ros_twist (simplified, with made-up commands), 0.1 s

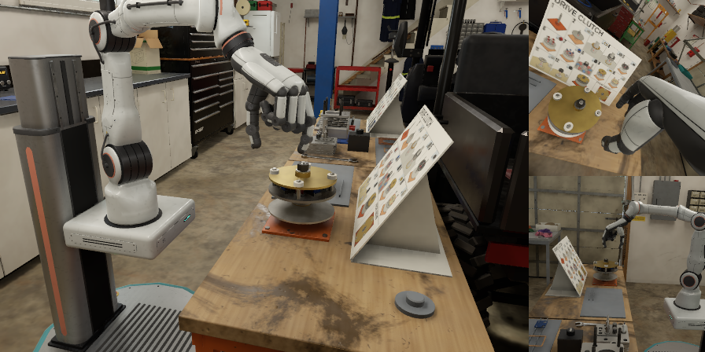R 553 -188 218, 0 0 -100, 99 -14 0, 53, tips 22 15 177, 21 117 178, 9 62 105, -14 57 94, -30 55 85. Base. Camera 718 -954 419, -23 91 -33, 97 25 1

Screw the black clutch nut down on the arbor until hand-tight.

twist: {linear: {x: -0.064, y: -0.147, z: 0.055}, angular: {x: 0.00, y: -0.06, z: 0.49}}
gripper: {position: 0.052}
thumb: {thumb_x: 0.000, thumb_y: 0.000, thumb_z: 0.000}
index: {index_x: 0.000, index_y: 0.000, index_z: 0.000}
middle: {middle_x: 0.000, middle_y: 0.000, middle_z: 0.000}
ring: {ring_x: 0.000, ring_y: 0.000, ring_z: 0.000}
little: {little_x: 0.000, little_y: 0.000, little_z: 0.000}
cmd_vel: {linear: {x: 0.000, y: 0.000}, angular: {z: 0.00}}
